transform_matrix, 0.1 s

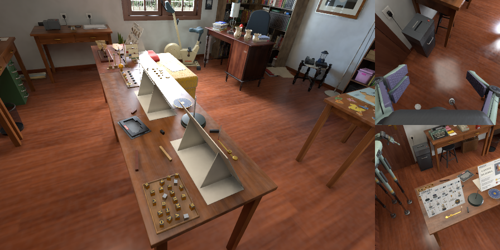R 532 -242 231, 40 -41 -82, -72 -70 0, 120. Base. Camera -227 -166 746, -18 -78 -60, -98 17 6
matrix: 0.572 -0.719 0.396 0.532 -0.589 -0.695 -0.412 -0.242 0.571 0.003 -0.821 0.231; gripper: 0.120
base: 0.000 0.000 0.000

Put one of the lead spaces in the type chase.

matrix: 0.572 -0.719 0.395 0.533 -0.589 -0.695 -0.412 -0.243 0.571 0.003 -0.821 0.231
base: 0.029 -0.001 -0.099
